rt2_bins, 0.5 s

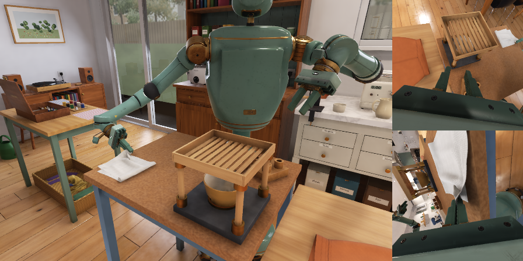R 240 -552 878, 53 70 -49, -29 -39 -87, 2. L 530 39 1146, 25 -59 -77, -92 -39 0, 34. Base. Camera 1183 -274 1334, -93 2 -36, 2 100 -1

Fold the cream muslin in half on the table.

0 130 130 125 130 126 128 248 128 128 128 128 128 128 177 128 128 128
